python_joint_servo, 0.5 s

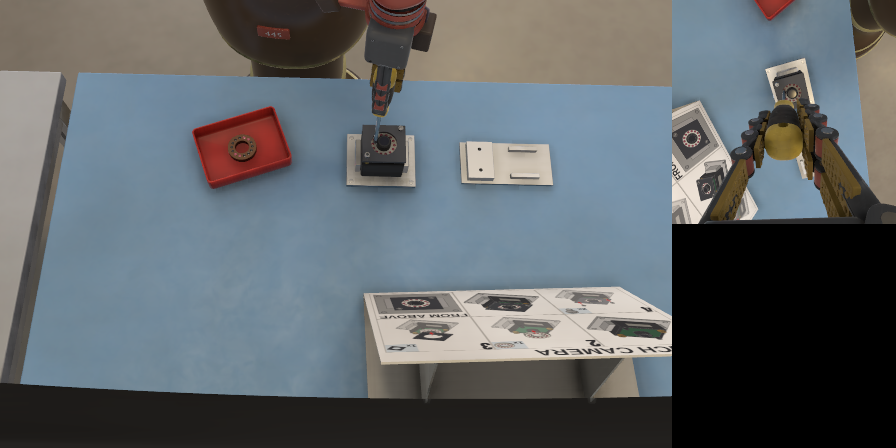R joints -28 -2 32 106 0 43 -56, 437 214 251, 0 0 -100, -99 11 0, 30. Torso joints 327. Base. Camera 934 202 1029, -35 -3 -94, -13 99 1
arm.servo_j([-0.482, -0.034, 0.566, 1.855, 0.000, 0.753, -0.976])
arm.gripper.move(0.030)
torso.move(0.327)
base.move(0.000, 0.000, 0.000)

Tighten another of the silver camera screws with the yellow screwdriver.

arm.servo_j([-0.453, -0.016, 0.572, 1.844, -0.007, 0.738, -2.199])
arm.gripper.move(0.000)
